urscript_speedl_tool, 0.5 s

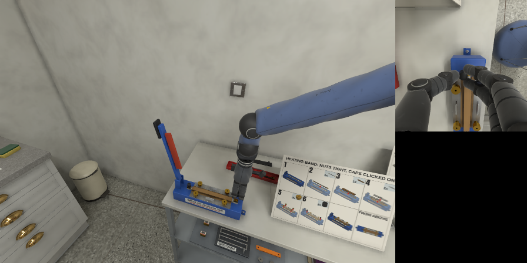R 189 642 495, 1 100 1, -40 2 -92, 7, tips 0 -15 177, 15 14 179, -15 15 178. Camera 763, 0 54 84, 100 0 0

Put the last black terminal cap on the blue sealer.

speedl(in_tool([-0.010, 0.023, 0.001, -0.01, -0.01, -0.10]), a=5)
rq_move(255)
set_thumb([0.000, 0.000, 0.000])
set_index([0.000, 0.000, 0.000])
set_middle([0.000, 0.000, 0.000])
